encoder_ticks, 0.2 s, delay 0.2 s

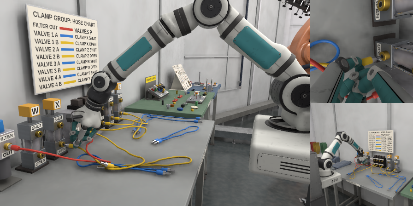R joints -15 42 87 6 25 63, 749 194 65, 42 16 -90, 56 -82 12, 13, tips 0 -12 148, -20 7 93, 16 21 146, -5 2 149, 12 4 124. Torso joints 670. Base. Camera 159 806 393, 40 -89 -22, -91 -41 1
1880,2521,3043,2121,2330,2770,13,0,-12,148,-20,7,93,16,21,146,-5,2,149,12,4,124,670,0,0,2048

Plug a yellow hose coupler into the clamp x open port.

1881,2524,3037,2124,2336,2763,10,0,-7,146,-20,7,94,16,21,146,-1,-5,145,13,4,124,670,0,0,2048
